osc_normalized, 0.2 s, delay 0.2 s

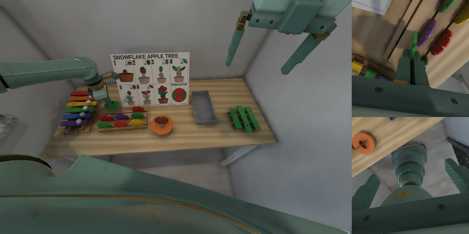R 401 -95 471, 0 0 -100, 0 -100 0, 110. L 417 440 143, 1 0 -100, -79 -62 -1, 4. Base. Camera 115 18 638, 52 14 -84, 25 -97 0

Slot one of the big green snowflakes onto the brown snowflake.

[0.000, 0.000, 0.000, 0.000, 0.000, 0.000, -1.00, 0.006, -0.251, 0.068, 0.001, 0.001, 0.304, 1.00, 0.000, 0.000, 0.000]
